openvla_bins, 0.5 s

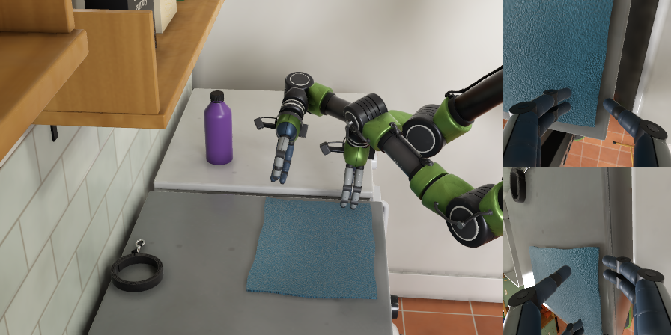R 63 18 1826, -21 97 -9, 10 12 99, 45, tips 0 -32 146, 12 30 147, -12 31 147. L 227 69 1794, -11 93 35, 9 -34 94, 46, tips 0 32 145, 12 -31 146, -12 -31 147. Camera 970, -1 -87 -49

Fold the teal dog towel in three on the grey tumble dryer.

128 128 128 128 128 128 92 128 128 128 128 128 128 128 128 128 135 138 129 143 140 121 91 128 128 128 128 128 128 128 128 128
